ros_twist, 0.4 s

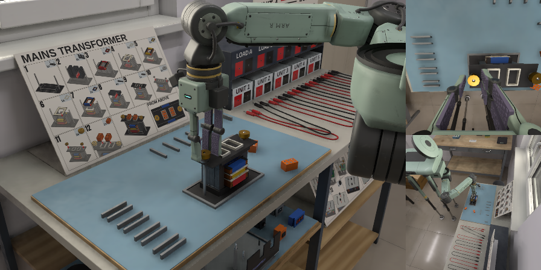R 575 -84 128, 0 0 -100, -16 -99 0, 31. Base. Camera 171 516 512, 50 -74 -44, -83 -56 0

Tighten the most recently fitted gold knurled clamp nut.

twist: {linear: {x: 0.001, y: -0.003, z: 0.001}, angular: {x: 0.01, y: 0.00, z: 2.06}}
gripper: {position: 0.031}
cmd_vel: {linear: {x: 0.000, y: 0.000}, angular: {z: 0.000}}
